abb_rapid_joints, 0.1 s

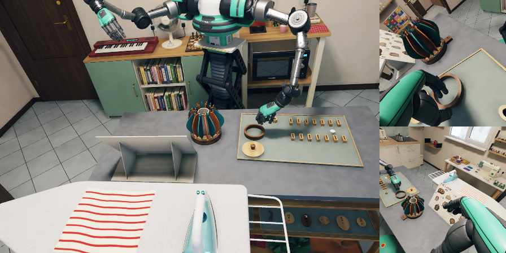R joints 82 27 -22 54 83 -113 -18, 533 -213 1339, -34 26 -90, 59 81 1, 96, tips 15 -12 123, 21 106 124, 4 106 125, -13 107 122, -28 104 102. L joints 47 85 -93 77 152 -46 -111, 310 485 865, -1 -1 -100, -50 87 0, 27, tips 15 -26 125, 24 -68 126, 6 -68 126, -10 -40 66, -21 -39 60. Torso joints 405. Base. Camera 1333 901 1764, -56 -53 -63, -60 79 -13
T_ROB_R: MoveAbsJ [81.8,26.6,-22.2,53.9,83.1,-112.7,-18.1], vmax, fine, tool0;
T_ROB_R: g_MoveTo 96.0;
T_ROB_R: Set_thumb [15.0,-12.0,123.1];
T_ROB_R: Set_index [21.1,105.7,124.2];
T_ROB_R: Set_middle [4.0,106.2,125.3];
T_ROB_R: Set_ring [-12.5,106.7,121.6];
T_ROB_R: Set_little [-28.1,104.4,102.2];
T_ROB_L: MoveAbsJ [46.8,85.0,-92.9,76.8,152.3,-45.8,-111.0], vmax, fine, tool0;
T_ROB_L: g_MoveTo 27.0;
T_ROB_L: Set_thumb [14.8,-25.7,124.7];
T_ROB_L: Set_index [23.8,-67.6,125.6];
T_ROB_L: Set_middle [6.1,-67.6,125.6];
T_ROB_L: Set_ring [-10.0,-39.9,65.8];
T_ROB_L: Set_little [-21.4,-38.6,59.5];
Set_torso [405.5];
Set_base [0.0,0.0,0.0];

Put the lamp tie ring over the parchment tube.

T_ROB_R: MoveAbsJ [81.9,26.5,-22.3,53.6,83.0,-112.7,-18.2], vmax, fine, tool0;
T_ROB_R: Set_thumb [14.9,-11.9,123.1];
T_ROB_R: Set_index [21.1,105.6,124.2];
T_ROB_R: Set_middle [3.9,106.2,125.3];
T_ROB_R: Set_ring [-12.6,106.7,121.6];
T_ROB_L: MoveAbsJ [45.8,81.5,-92.8,72.9,153.6,-45.7,-112.4], vmax, fine, tool0;
T_ROB_L: g_MoveTo 26.8;
T_ROB_L: Set_thumb [14.9,-25.8,124.7];
T_ROB_L: Set_middle [6.0,-67.8,125.6];
T_ROB_L: Set_ring [-10.1,-40.0,65.6];
T_ROB_L: Set_little [-21.1,-38.6,59.5];
Set_base [0.0,0.1,0.0];
